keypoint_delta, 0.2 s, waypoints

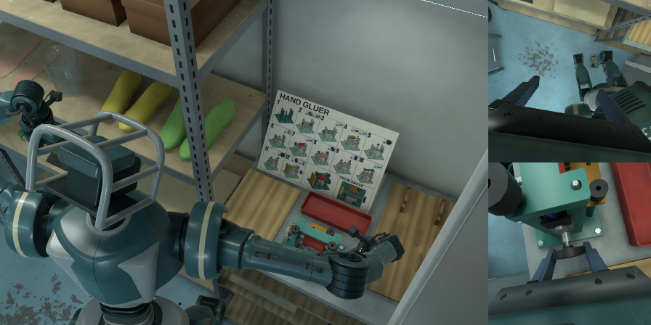R 276 1368 685, -42 88 23, 48 0 88, 52. L -512 989 814, 0 100 0, 88 0 -47, 110. Base. Camera 1421, -2 79 62, 100 2 0

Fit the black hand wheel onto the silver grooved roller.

R499500501504500509494500491 L500500500 B500500500
